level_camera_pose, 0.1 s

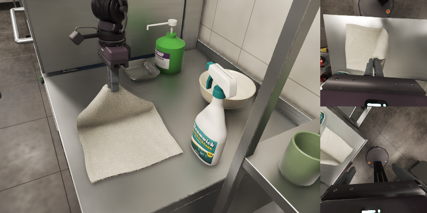R -216 187 191, 0 100 0, -30 0 -95, 110. L -105 394 568, 0 99 -14, -45 12 88, 5. Camera 547, 4 63 78, 100 -6 0
R446547298500600500470500405110 L474598392500599486455512588005

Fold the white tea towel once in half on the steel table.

L479605383500598483455515588005
